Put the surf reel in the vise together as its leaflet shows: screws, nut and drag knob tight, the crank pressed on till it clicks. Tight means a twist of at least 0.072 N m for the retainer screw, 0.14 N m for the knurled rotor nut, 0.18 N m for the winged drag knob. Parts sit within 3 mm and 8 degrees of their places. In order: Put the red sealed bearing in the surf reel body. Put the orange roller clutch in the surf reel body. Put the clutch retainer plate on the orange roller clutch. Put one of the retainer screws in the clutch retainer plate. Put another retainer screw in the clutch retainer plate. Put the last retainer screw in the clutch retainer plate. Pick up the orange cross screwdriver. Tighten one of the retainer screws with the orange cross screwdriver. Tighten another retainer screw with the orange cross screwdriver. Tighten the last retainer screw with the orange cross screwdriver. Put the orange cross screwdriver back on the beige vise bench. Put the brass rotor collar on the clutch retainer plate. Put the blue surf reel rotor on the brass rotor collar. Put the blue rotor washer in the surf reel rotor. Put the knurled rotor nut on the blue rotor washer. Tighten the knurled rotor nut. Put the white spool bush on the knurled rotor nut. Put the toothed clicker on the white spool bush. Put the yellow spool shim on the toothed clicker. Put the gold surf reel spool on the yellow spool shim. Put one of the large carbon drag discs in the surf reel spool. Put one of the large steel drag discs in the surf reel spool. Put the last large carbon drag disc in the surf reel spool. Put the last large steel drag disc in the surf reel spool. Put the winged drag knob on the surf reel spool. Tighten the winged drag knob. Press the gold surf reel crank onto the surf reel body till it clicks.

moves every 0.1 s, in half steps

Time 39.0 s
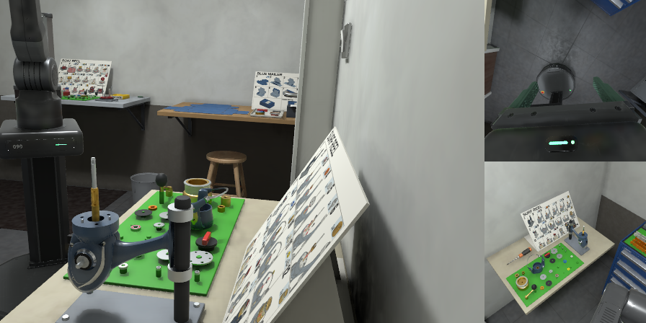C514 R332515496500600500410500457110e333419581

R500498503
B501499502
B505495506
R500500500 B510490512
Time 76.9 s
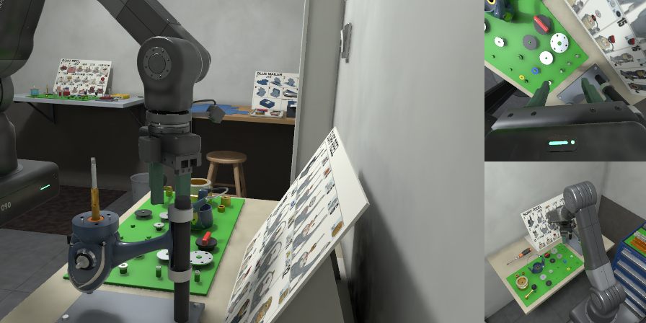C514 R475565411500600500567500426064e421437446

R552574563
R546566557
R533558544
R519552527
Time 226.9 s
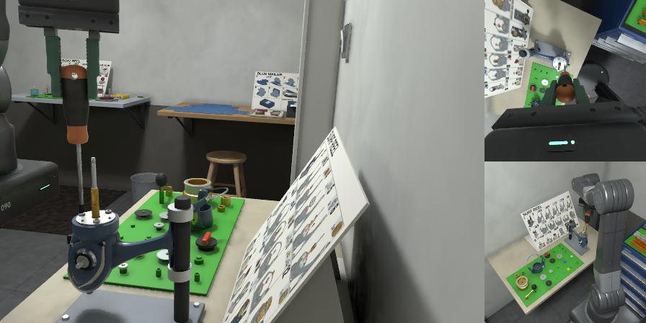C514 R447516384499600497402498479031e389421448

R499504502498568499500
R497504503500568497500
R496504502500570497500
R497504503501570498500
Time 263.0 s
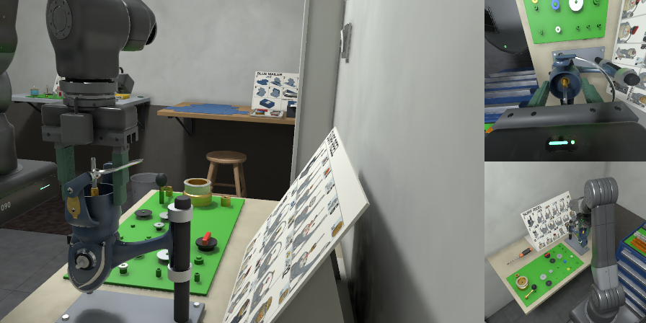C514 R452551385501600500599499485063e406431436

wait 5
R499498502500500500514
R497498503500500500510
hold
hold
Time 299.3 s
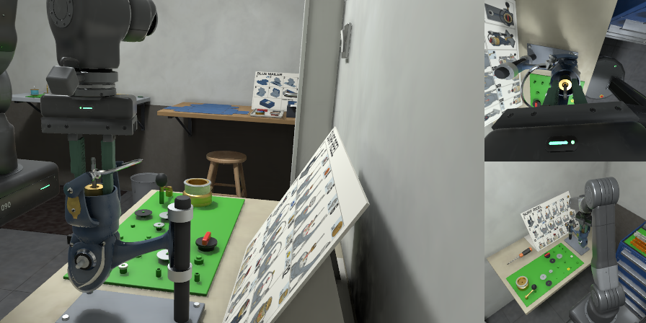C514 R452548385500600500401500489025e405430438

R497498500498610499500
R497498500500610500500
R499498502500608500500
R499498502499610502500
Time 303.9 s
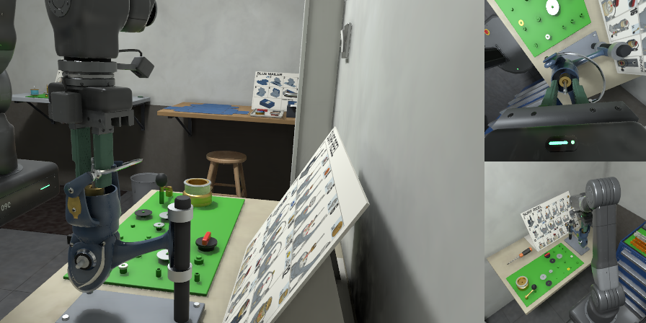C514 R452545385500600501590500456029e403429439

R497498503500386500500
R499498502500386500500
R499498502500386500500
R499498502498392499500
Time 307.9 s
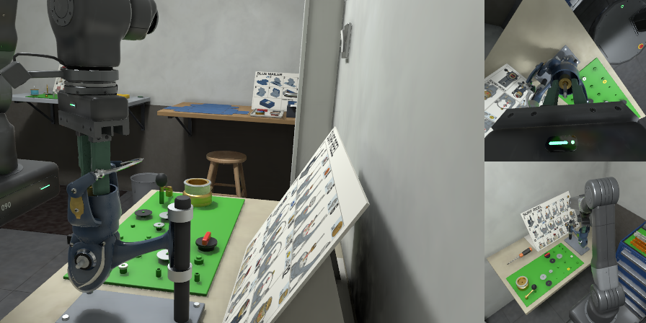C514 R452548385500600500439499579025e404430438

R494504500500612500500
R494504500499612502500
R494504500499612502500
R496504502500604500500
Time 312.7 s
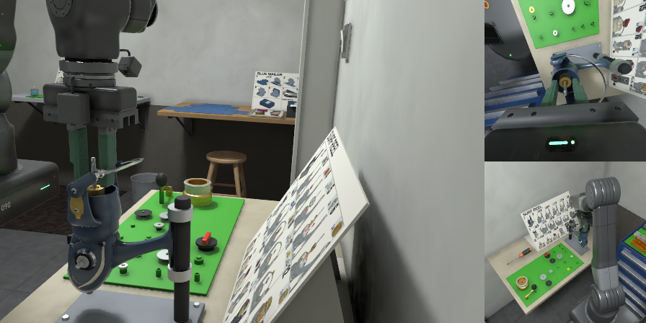C514 R452545385500600501596500473029e403429439

R499498502500386500500
R497500500500388500500
R497500500500414500500
R499500502500448500500
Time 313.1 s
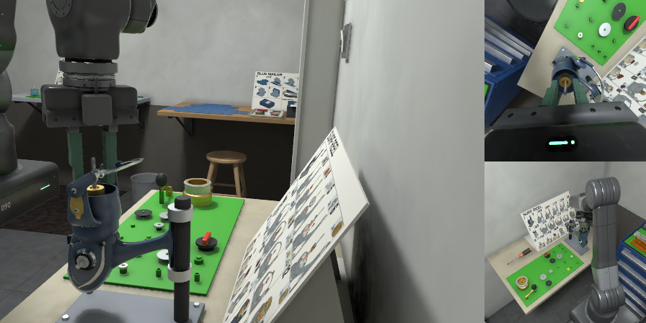C514 R452545385500600501582500557029e403429438

R500504503500474500500
R500510503
R499512502
R499510502498502499490
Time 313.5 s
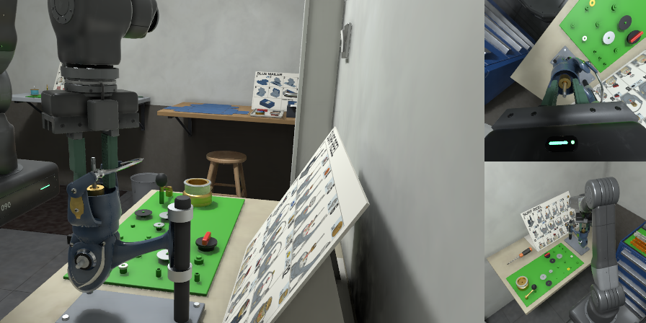C514 R452547385500600501575500566029e404430438

hold
R497500503500500500500
hold
hold
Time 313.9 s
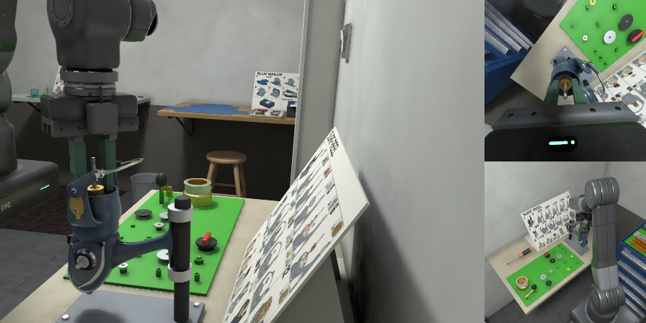C514 R452548385500600500575500566025e405430438

hold
R500500503500504500492
R500500503500538500500
R500500503501580498500
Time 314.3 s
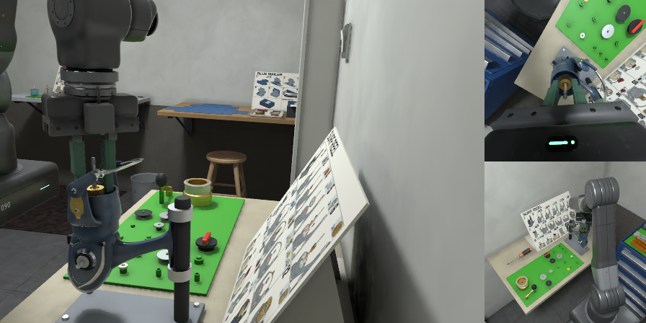C514 R452548385500600500587500550025e405430438

R497500503500604500500
R497500503500610500500
R497500503500610500500
R497500503500610500500
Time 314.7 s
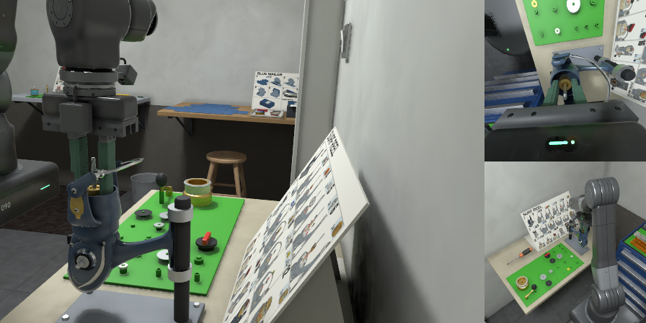C514 R452548385500600500598500481025e405430438

R497502503500610500500
R499502504500610500500
R499502504500610500500
R499500504500610500500
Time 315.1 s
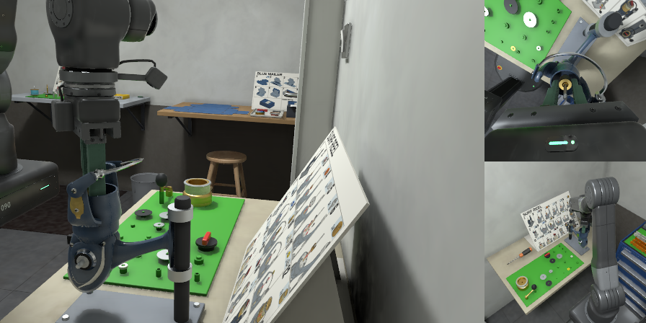C514 R452548385500600500543500410025e405430438

R499500504500610500500
R499500504500610500500
R499502504500610500500
R500502503500610500500
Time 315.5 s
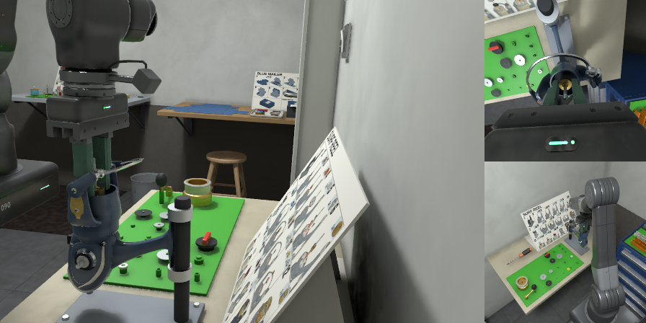C514 R452548385500600500463500407025e405430438

R499502502500610500500
R499502502500610500500
R500500503500610500500
R502500501500610500500
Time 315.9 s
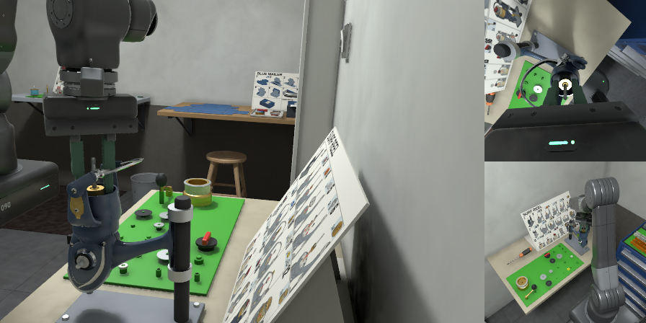C514 R452548385500600500406500465025e405430438

R502500501500610500500
R500500500500610500500
R500500500500610500500
R499500502500610500500
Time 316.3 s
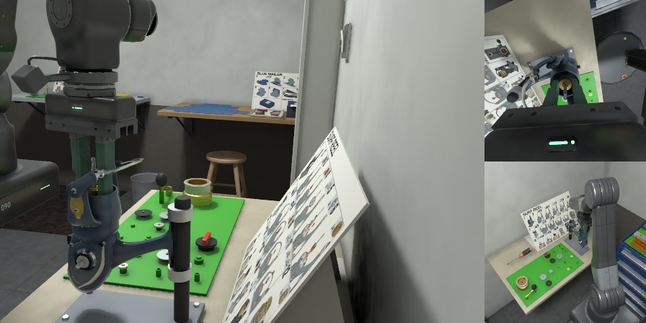C514 R452548385500600500411500545025e405430437

R499500502500610500500
R499500502500610500500
R499500502499610502500
R499500502499610502500
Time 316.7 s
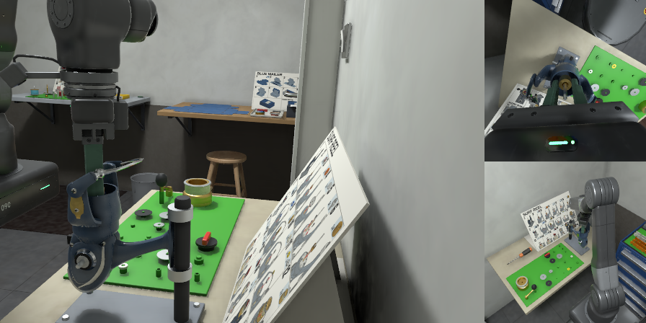C514 R452548385499600500473500596025e405430438

R497500503500610500500
R497500503500606500500
R497500503500572500500
R497500503500530500500
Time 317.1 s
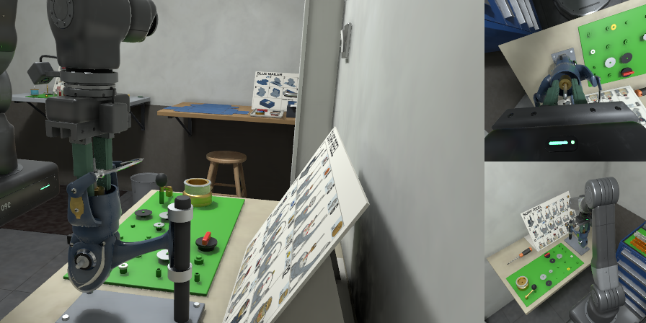C514 R452548385500600500535500594025e405430438

hold
hold
R497500503500500500515
R497500503500500500504
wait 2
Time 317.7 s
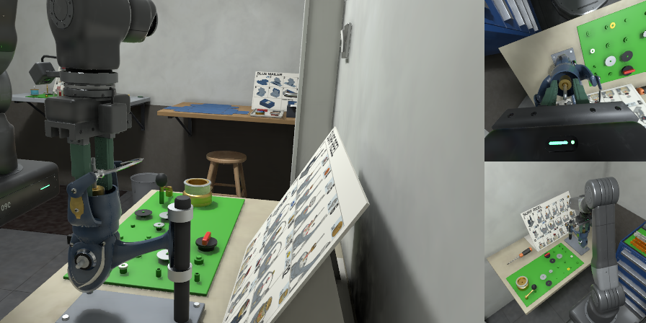C514 R452548385500600501536500593030e405430438

hold
R499490502
R499480502
R499480502500490500500
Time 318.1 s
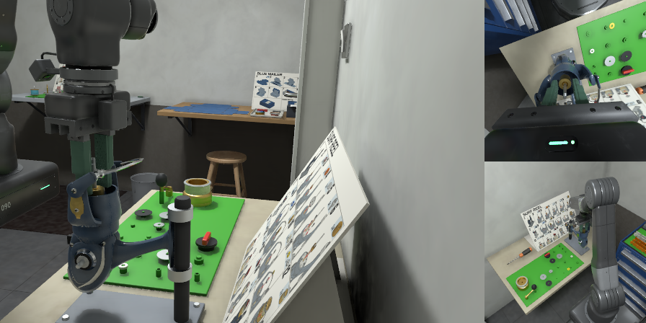C514 R452547385500600501536500593029e404429438

R499488502500476500500
R499494502498444499500
R499498502498408499500
R499498502500390500500
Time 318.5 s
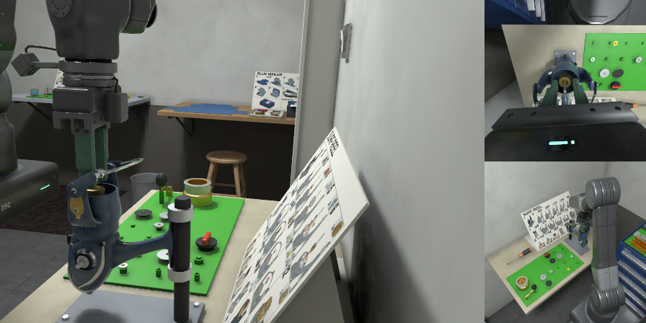C514 R452545385500600500495500600029e403429439

R499500502500386500500
R499500502500386500500
R497498503500386500500
R499498502500384500500
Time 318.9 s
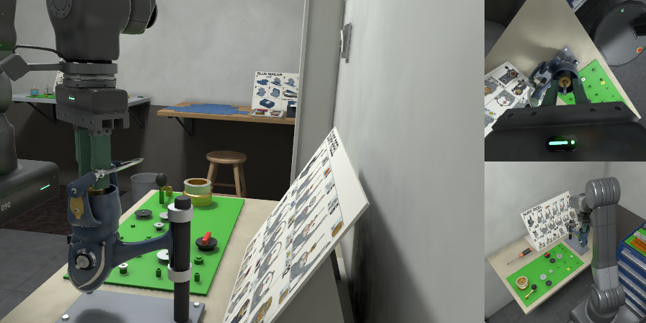C514 R452546385500600500421500561029e403429439

R499498502500384500500
R499498502500386500500
R499498502500386500500
R500498500500386500500
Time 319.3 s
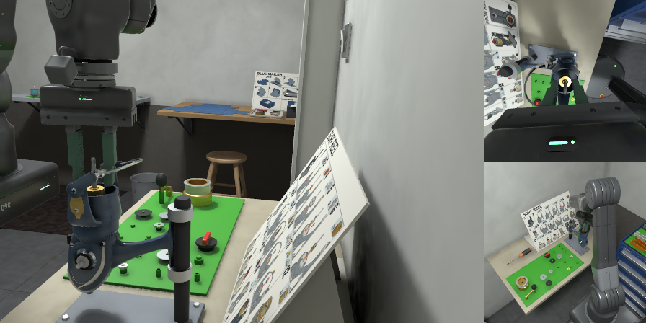C514 R452545385500600500402500480029e403429439

R500500500500386500500
R499500502500386500500
R499498502500384500500
R499498502500384500500
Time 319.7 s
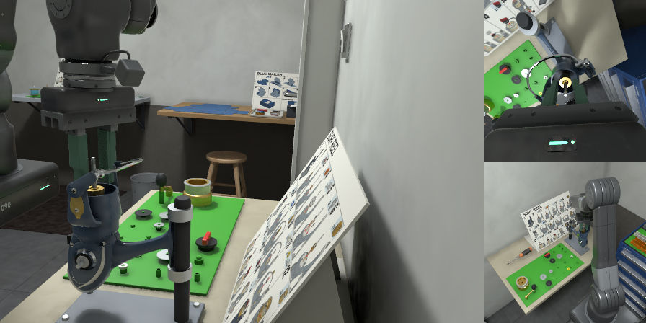C514 R452546385500600500452500412029e403429438

R499498502500386500500
R499498502500386500500
R499500502498386499500
R497500503498386499500
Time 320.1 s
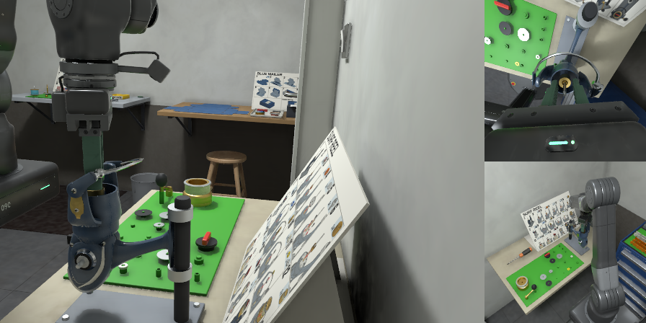C514 R452546385501600500535500406029e404429438

R497498503500384500500
R499498502500384500500
R497500500500386500500
R496498502500386500500
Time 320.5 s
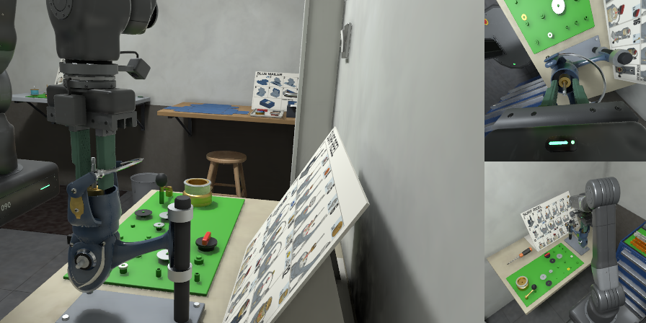C514 R452546385500600501594500466029e404429438

R497498503500388500500
R497498503498412499500
R497500503498446499500
R499502502500474500500
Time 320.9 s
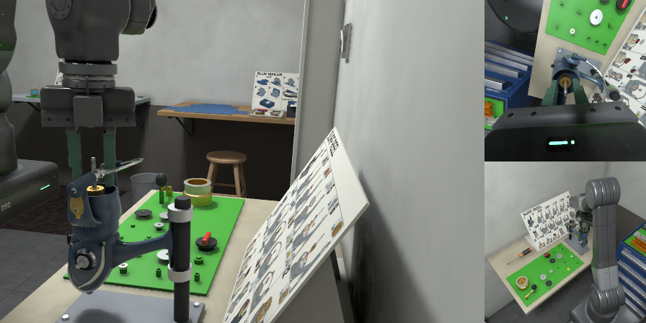C514 R452546385500600500595500530029e403429438

R499508502
R499512502
R499510502500502500487
R499506502
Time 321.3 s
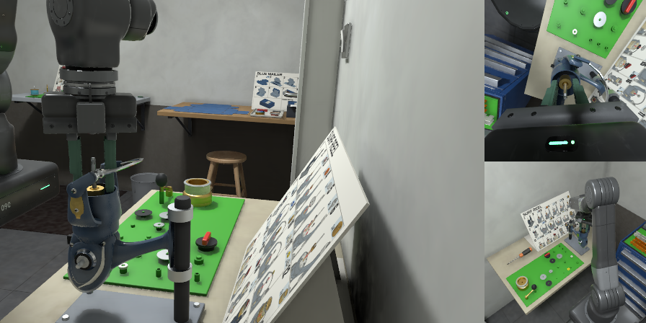C514 R452548385500600501594500533029e405430438

hold
hold
hold
hold
R499498502498502499500
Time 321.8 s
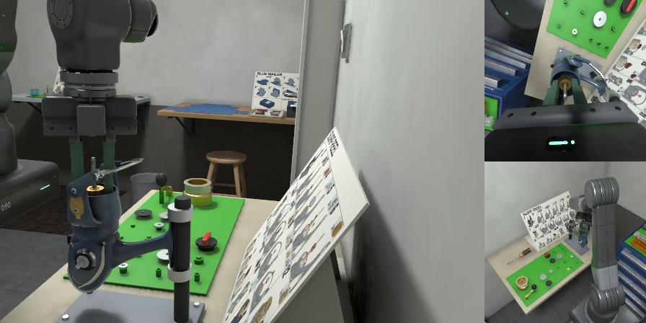C514 R452548385500600501594500533025e405430437

R497498503498538499500
R497498503500582500500
R497498503500606500500
R497498503500612500500
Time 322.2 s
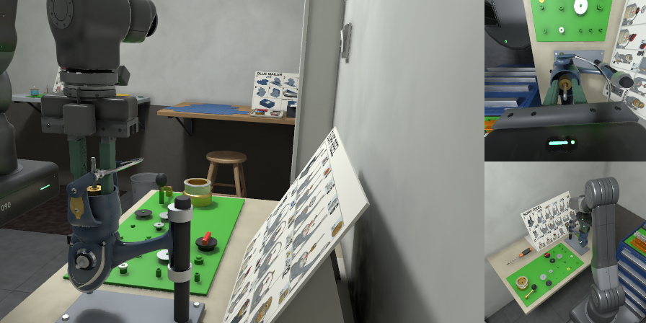C514 R452548385500600500599500483025e405430438

R497500503500612500500
R499500502500610500500
R499500502500574500500
R499500502500530500500
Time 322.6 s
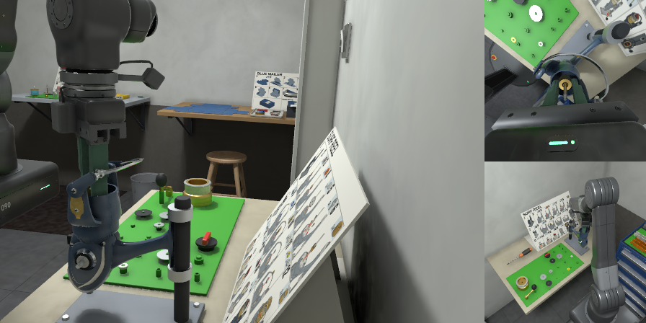C514 R452549385500600500562500421025e405430437

hold
hold
R499500502500522500500
R499500502500546500500
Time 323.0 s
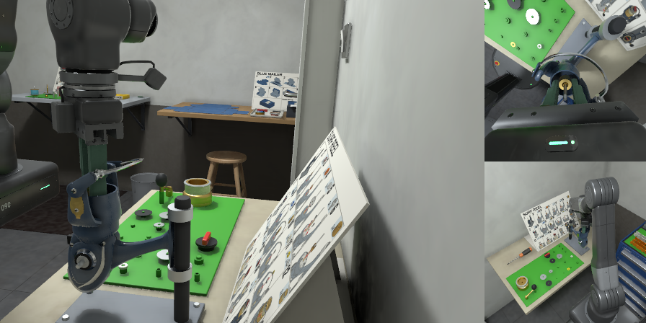C514 R452549385500600500554500416025e405430437

R499500502500554500500
R496500502500554500500
R496500502500554500500
R499500502500554500500
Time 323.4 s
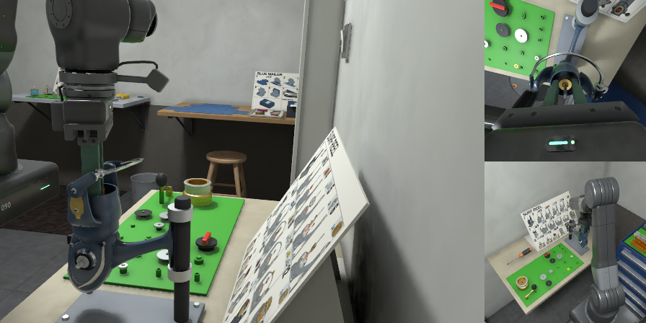C514 R452549385500600500516500401025e405430437

R499500502500556500500
R499500502500554500500
R499498502500492500500
hold
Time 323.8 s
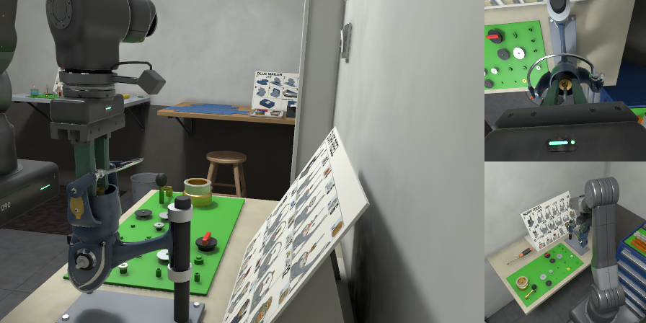C514 R452549385500600500493500400025e405430437

hold
hold
hold
R499498502500516500500
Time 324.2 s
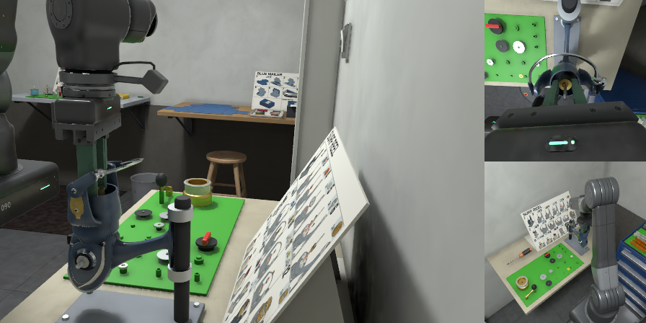C514 R452549385500600500497500400025e405430437

R499500502498532499500
R499498502498538499500
R497498500500540500500
R497498500500540500500
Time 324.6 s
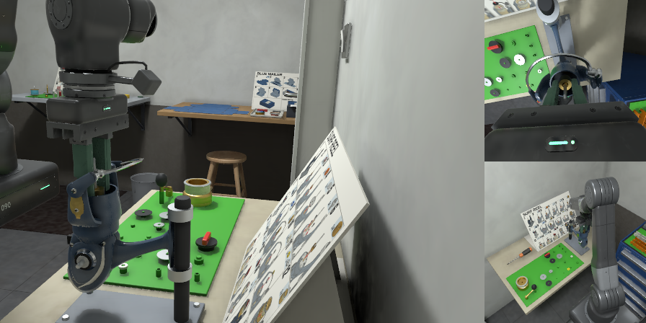C514 R452549385500600500470500405025e405430438

R497498500500536500500
R498498499500524500500
hold
hold
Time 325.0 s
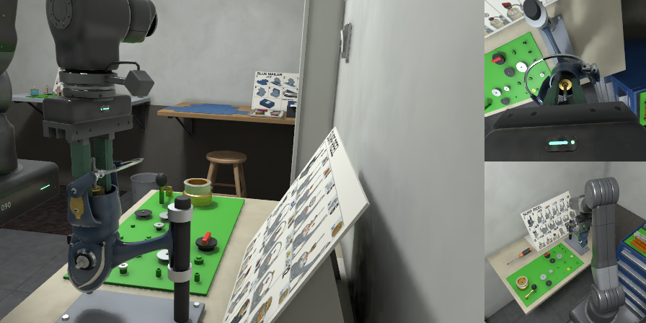C514 R452549385500600500457500410025e405430437

R499498502500500500500
hold
hold
hold
R497498500500500500515
R497498500500500500509
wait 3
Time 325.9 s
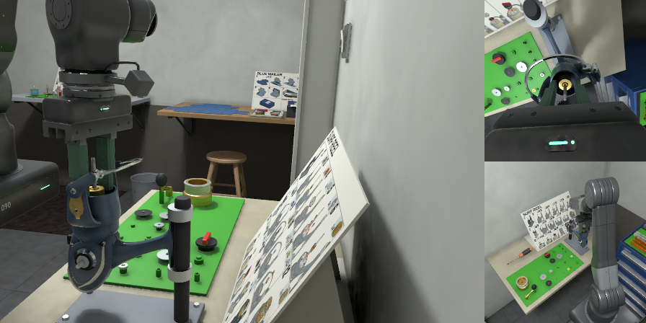C514 R452549385500600500457500410034e405430437

hold
hold
R499498502498510499500
R499500502497520500500
R499500502497516500500
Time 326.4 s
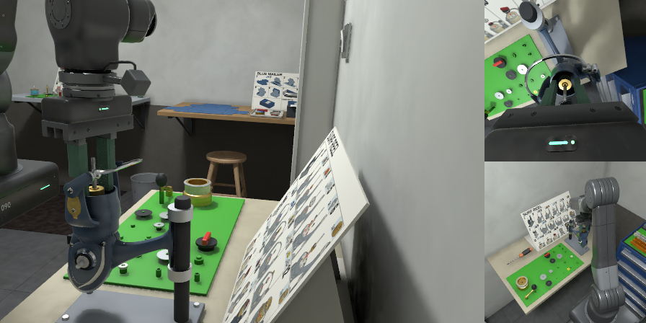C514 R452549385500600500451500413032e405430438

hold
hold
R499500502500500500496
hold
hold
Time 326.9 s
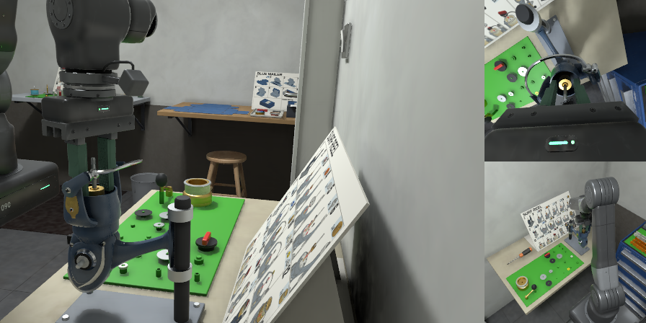C514 R452549385500600499448499414029e405430438

hold
hold
hold
R497476503
R497452503
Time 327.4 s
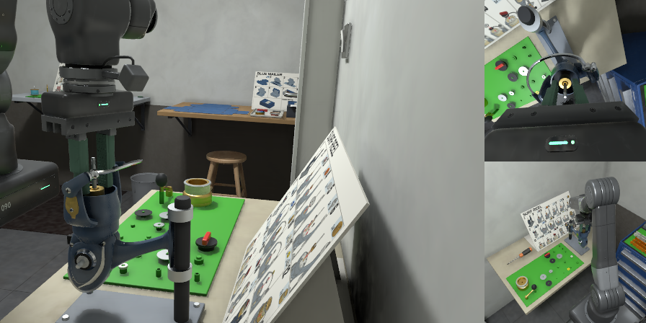C514 R452546385500600499448499414028e404429438

R496426505
R498412509500502500500
R498418533500514500500
R498444561500528500500
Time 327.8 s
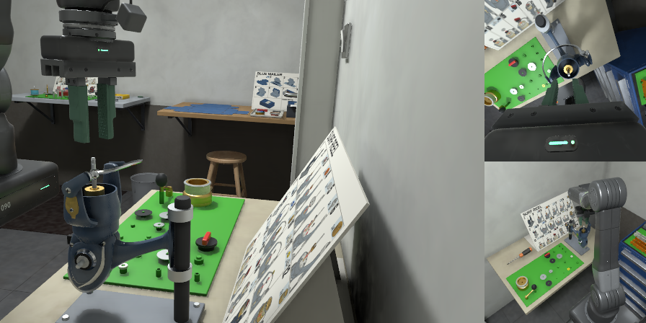C514 R452529390500600499442499418028e396424445

R498494582500540500500
R497542592500546500500
R500574587500546500500
R500586574501540498500
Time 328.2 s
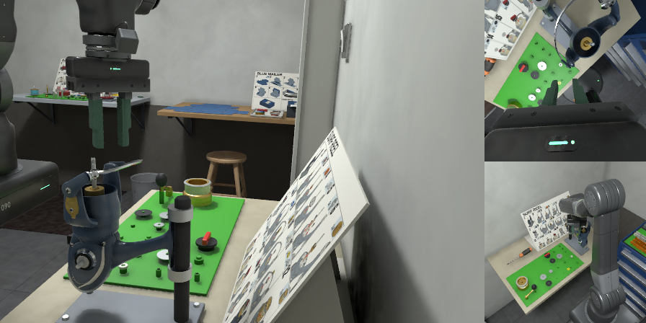C514 R452539408500600499419499441028e394422452

R500598552501524498500
R497606534
R497608516
R496606505
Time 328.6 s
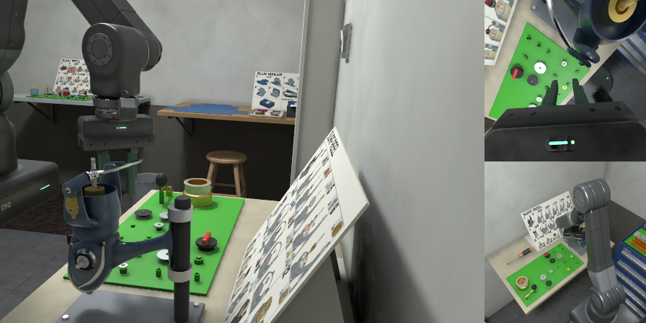C514 R451562414500600499415499447028e407428450

R496598499
R494588498500500500500
R497572497
R501556498
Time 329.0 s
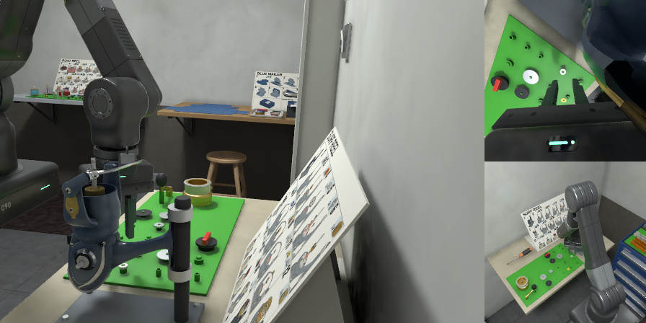C514 R451581414499600499415499447028e422438444

R501534498
R499516502
R499506502
hold
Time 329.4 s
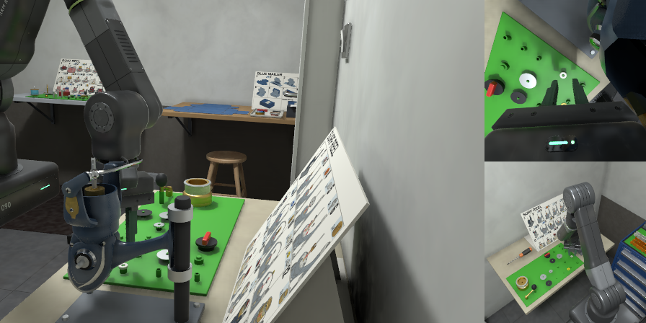C514 R451585413500600499415499447028e426441442

hold
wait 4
R500508503
R505518504
R503522503
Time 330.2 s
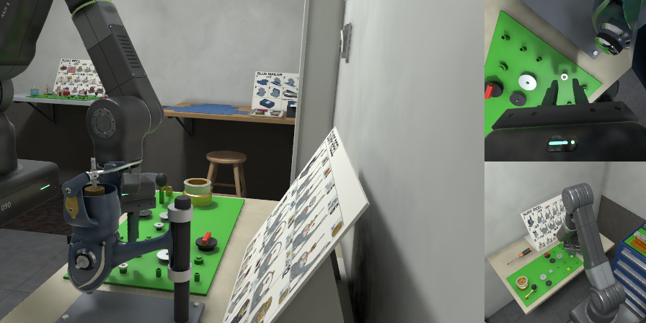C514 R452587414500600499415499447028e427443442

R502522501
R499520502
R499516502
R499508502
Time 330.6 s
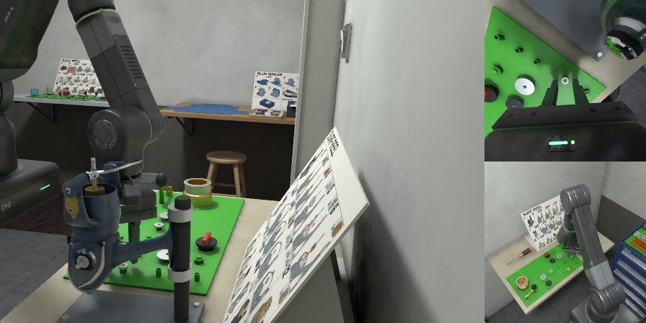C514 R452591414500600499415499447028e431446440

hold
R500500500
R498500499501500498482
hold
R499498502
